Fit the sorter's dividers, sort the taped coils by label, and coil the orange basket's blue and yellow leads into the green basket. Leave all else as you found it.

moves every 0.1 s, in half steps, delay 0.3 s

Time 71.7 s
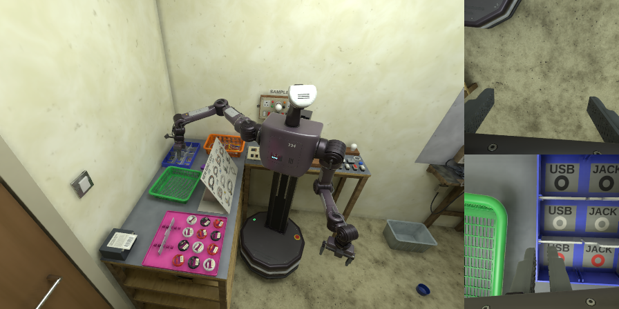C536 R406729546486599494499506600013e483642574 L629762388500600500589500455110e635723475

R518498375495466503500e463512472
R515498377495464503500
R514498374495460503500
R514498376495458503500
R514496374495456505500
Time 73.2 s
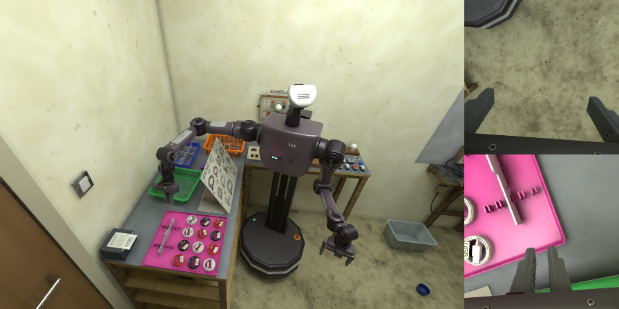C536 R415731441498597476405506532013e450653522 L628762388500600500589500455110e635723476

R515500409511486504500e525480370
R512500425510494502500e534476378
R507504448e532486417
R507516477502500502500e517504459
R501510494
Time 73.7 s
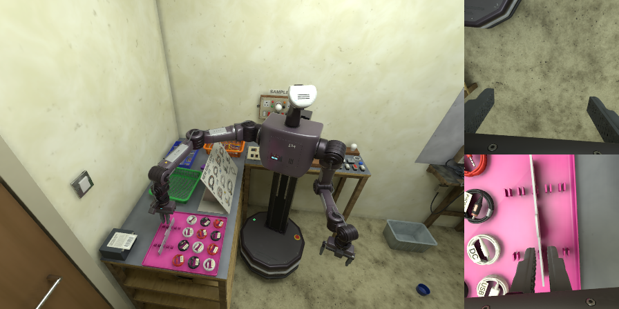C536 R417732413499599487401501513013e454649486 L629762388500600500589500455110e635722476

hold
hold
hold
hold
hold
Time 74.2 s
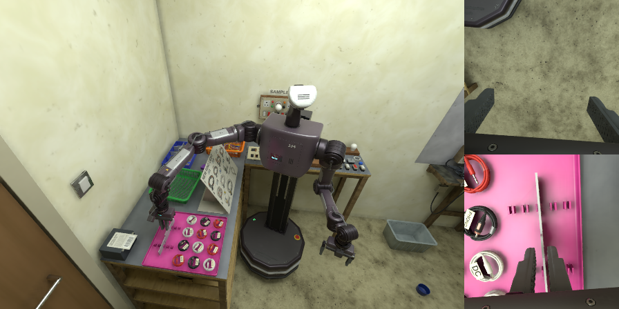C536 R417734410498599487401500512013e456650481 L629762388500600500589500455110e635723476

hold
R503498505
hold
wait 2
R502512502
R502530502
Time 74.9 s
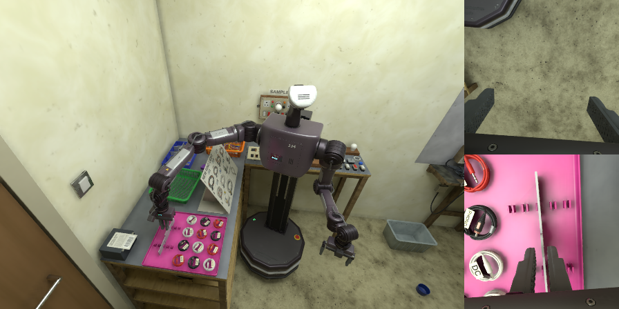C536 R417734410498599487401500513013e456650481 L629762388500600500589500455110e635723476

R502546502
R502550502
R502542502
R504528503
R504512503
